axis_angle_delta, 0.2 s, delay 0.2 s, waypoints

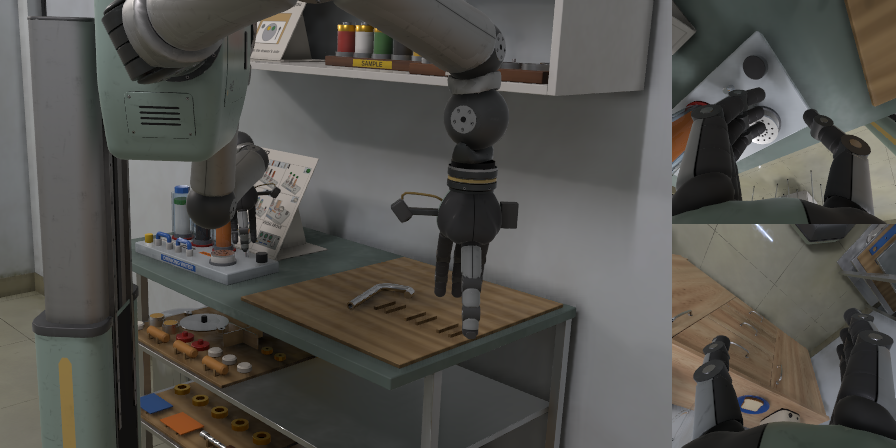R 468 -301 281, 0 0 -100, 0 100 0, 126, tips 0 -75 145, 23 74 147, 0 74 147, -23 74 147. L 45 657 98, 6 6 -100, 17 -99 -5, 45, tips 0 32 145, 23 -29 146, 0 -31 147, -23 -30 146. Base. Camera 341 -1278 614, -4 97 -23, 100 4 2

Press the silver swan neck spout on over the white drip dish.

right position: 0.0 0.0 0.0; rotation: 0.56 -0.83 -0.04 0.1; index: 0.0 0.0 0.0; middle: 0.0 0.0 0.0; ring: 0.0 0.0 0.0
left position: 10.9 -5.1 -0.1; rotation: -0.05 0.08 1.00 21.1; gripper: 2.7; thumb: 0.0 -1.7 -0.4; index: 0.0 0.9 -0.1; middle: 0.0 0.9 -0.2; ring: 0.0 1.0 -0.1
base: 0.0 0.0 0.0
